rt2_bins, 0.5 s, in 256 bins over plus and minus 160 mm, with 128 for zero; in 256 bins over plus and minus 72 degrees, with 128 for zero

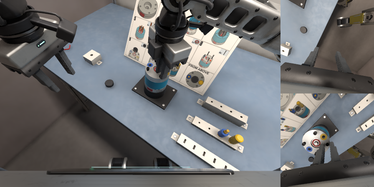R 373 -65 153, 0 0 -100, -90 -43 0, 17. L 313 199 195, 0 0 -100, -93 36 0, 50. Base. Head 0 57. Camera 110 0 441, 54 0 -84, 0 -100 0

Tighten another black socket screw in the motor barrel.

0 134 129 136 128 128 156 207 128 128 128 128 128 128 139 128 128 128 128 128
